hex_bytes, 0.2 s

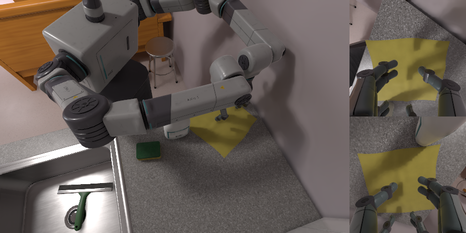R 144 606 336, 1 100 -1, -69 1 72, 42, tips 0 -30 146, 12 29 147, -12 29 147. L 237 615 398, 1 100 -1, 70 -1 -72, 42, tips 0 30 145, 12 -29 147, -12 -29 146. Camera 1602, -1 88 47, 100 1 0

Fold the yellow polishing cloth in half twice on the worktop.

889735851800800800AB08008008008008008008008008008058138048007FF80AAB5800800800800800800800800800
